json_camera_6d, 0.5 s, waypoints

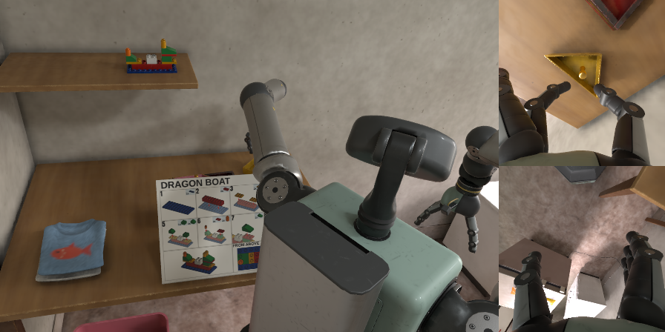R 553 185 1099, -8 83 55, -66 -46 60, 126, tips 0 -75 145, 23 74 147, 0 74 147, -23 74 147. L 33 -53 1595, -8 83 55, -80 -38 46, 36, tips 0 28 145, 23 -102 129, 0 -25 147, -23 -103 129. Base. Camera 929, 8 -83 -55
{"right": {"position": [0.553, 0.185, 1.099], "rotation": [-0.748, 0.311, -0.586, -0.659, -0.459, 0.597], "gripper": 0.126, "thumb": [0.000, -0.075, 0.145], "index": [0.023, 0.074, 0.147], "middle": [0.000, 0.074, 0.147], "ring": [-0.023, 0.074, 0.147]}, "left": {"position": [0.033, -0.053, 1.595], "rotation": [-0.591, 0.403, -0.699, -0.802, -0.383, 0.458], "gripper": 0.036, "thumb": [0.000, 0.028, 0.145], "index": [0.023, -0.102, 0.129], "middle": [0.000, -0.025, 0.147], "ring": [-0.023, -0.103, 0.129]}, "base": [0.000, 0.000, 0.000]}

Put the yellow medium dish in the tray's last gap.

{"right": {"position": [0.553, 0.184, 1.099], "rotation": [-0.748, 0.311, -0.586, -0.659, -0.458, 0.597], "gripper": 0.126, "thumb": [0.000, -0.075, 0.145], "index": [0.023, 0.074, 0.147], "middle": [0.000, 0.074, 0.147], "ring": [-0.023, 0.074, 0.147]}, "left": {"position": [0.029, -0.017, 1.620], "rotation": [-0.591, 0.405, -0.698, -0.803, -0.384, 0.457], "gripper": 0.020, "thumb": [0.000, 0.021, 0.145], "index": [0.023, -0.102, 0.130], "middle": [0.000, -0.016, 0.147], "ring": [-0.023, -0.102, 0.129]}, "base": [0.000, 0.000, 0.000]}
